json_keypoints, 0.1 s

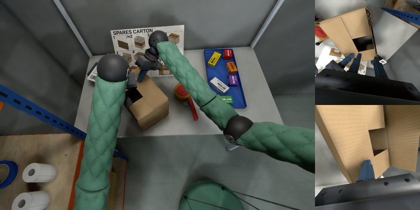R 874 24 207, -9 64 -76, -5 76 65, 0. L 789 125 319, 33 -4 -94, 37 92 10, 36. Base. Camera 414 157 845, 40 -19 -90, -52 -85 -6
{"right": {"points": [884.4, -53.1, 298.3, 874.5, 16.2, 200.3, 873.4, 31.5, 213.2]}, "left": {"points": [749.4, 129.8, 431.8, 799.6, 151.1, 321.3, 778.9, 99.8, 316.0]}, "base": [0.0, 0.0, 0.000]}

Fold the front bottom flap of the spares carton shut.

{"right": {"points": [883.8, -51.7, 290.9, 873.5, 16.9, 192.4, 872.5, 32.2, 205.3]}, "left": {"points": [739.5, 137.2, 429.6, 789.3, 161.2, 319.5, 776.8, 107.1, 316.1]}, "base": [-0.1, 0.0, 0.000]}
